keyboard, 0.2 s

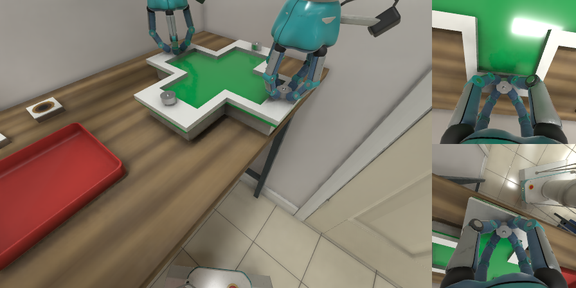R 117 175 273, -1 100 0, -87 -1 -49, 19, tips 0 -16 123, 17 0 122, 0 16 122, -16 0 121. L -98 174 453, 0 100 0, 23 0 -97, 19, tips 0 17 122, 16 0 122, 0 -16 122, -16 0 122. Base. Head 5 49. Camera 241, 0 76 65, 100 0 0

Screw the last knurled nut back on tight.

R> x15 thumb 0 7 -6 index -9 0 -8 middle 0 -8 -9 ring 8 0 -8 L> x15 thumb 0 -7 -6 index -9 0 -11 middle 0 9 -10 ring 9 0 -10
